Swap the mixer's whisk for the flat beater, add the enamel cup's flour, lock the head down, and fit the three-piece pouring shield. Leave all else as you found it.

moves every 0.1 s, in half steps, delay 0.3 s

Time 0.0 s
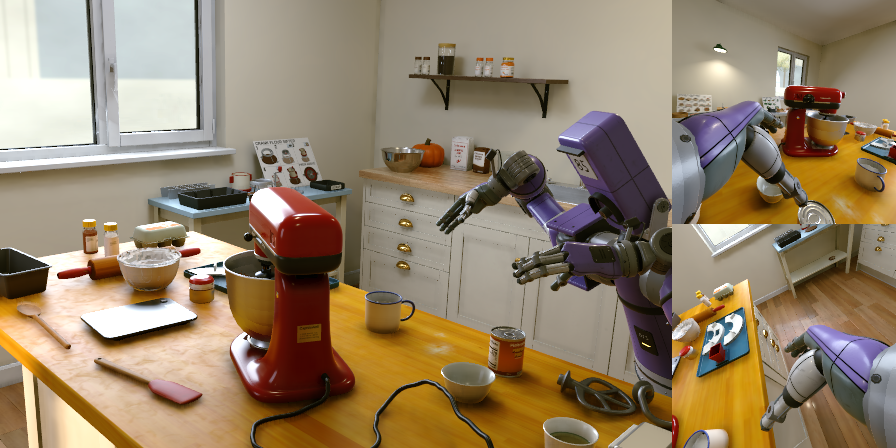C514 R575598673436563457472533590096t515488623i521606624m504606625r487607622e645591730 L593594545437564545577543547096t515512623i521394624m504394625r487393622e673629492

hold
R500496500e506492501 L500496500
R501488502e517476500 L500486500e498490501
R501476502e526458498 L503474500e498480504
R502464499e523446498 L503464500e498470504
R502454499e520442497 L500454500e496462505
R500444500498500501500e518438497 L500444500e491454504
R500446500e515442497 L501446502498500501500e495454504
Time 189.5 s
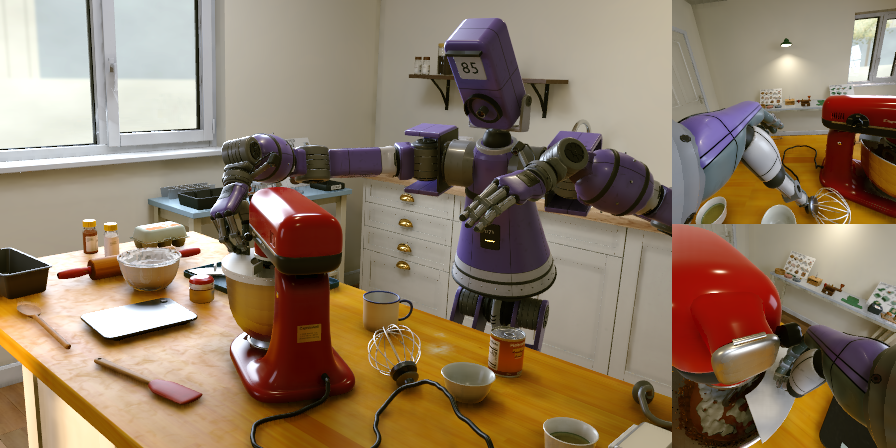C514 R451596591531594485451502413000t513539623i521554625m503554624r490544556e483565683 L562570548437578500543534584096t515512623i521395625m504394626r488393622e672570577

hold
hold
R498506501
R498500501
R498496501
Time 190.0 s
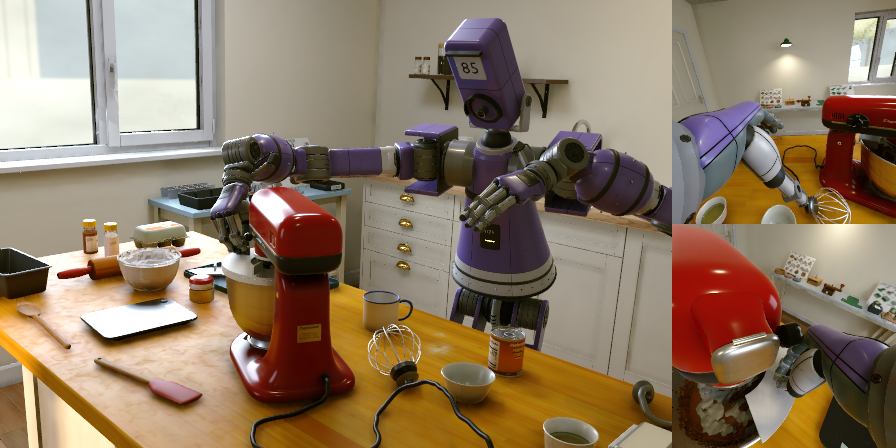C514 R451596591531594485451502413000t513539623i521554625m503554624r490544556e483565683 L562570548437578500543534584096t515512623i521395625m504394626r488393622e672570577

R498494501
R498492501t502521491i500488495m502491496
R500496500t502519492i500489495m502492496
Rm502492496
Ri498490496
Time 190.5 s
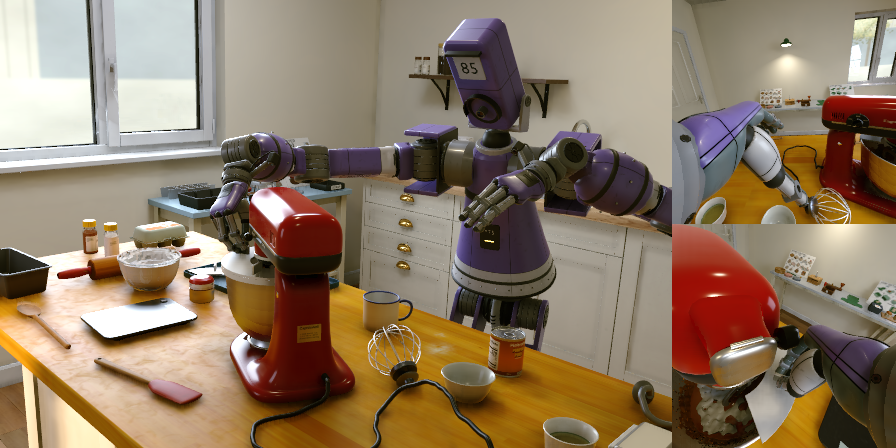C514 R451595592531594486451503413000t513539623i521554625m503554624r490544556e483565683 L562569548438578500543534584096t515512623i521395625m504394626r488393622e672570577

hold
hold
hold
hold
hold
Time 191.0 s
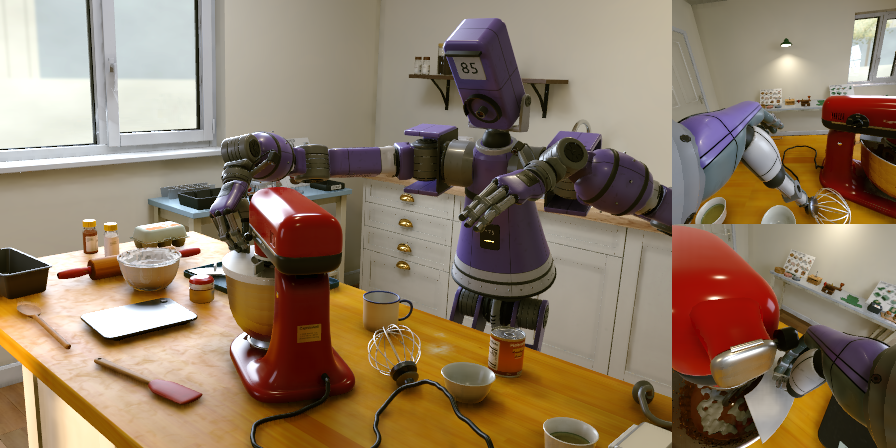C514 R451595592531594486450503413001t514539623i524554625m506555625r490544556e483564683 L562569548437578500543534584096t515512623i521395625m504394626r488393622e672570577

hold
R497502500
R497504500
R497506500
Rt501514495i498492497m500493497
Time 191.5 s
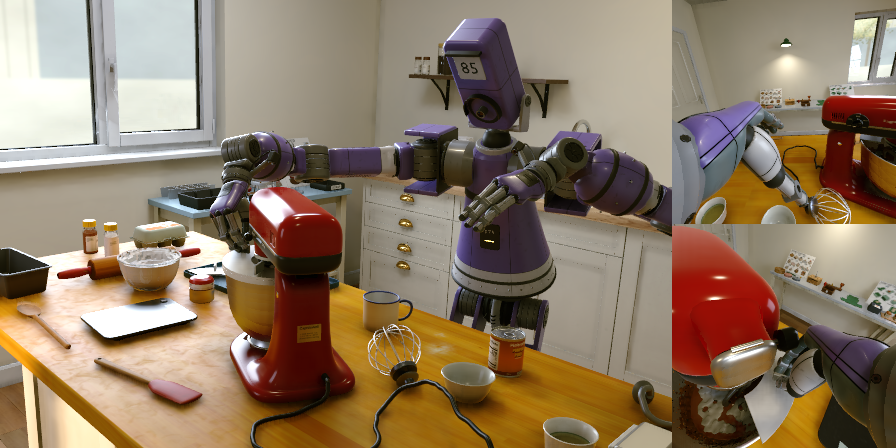C514 R451595592531594486450503413001t514539623i524554625m506555625r490544556e483564683 L562569548438578500543534584096t515512623i521395625m504394626r488393622e672570577

R500502500t500505498i499497499m500498499
Rt500499500i500501500m500501500
R500502500i500502500
Rt500499500i500502500m500502500
Rt500498500i500503500m500503500
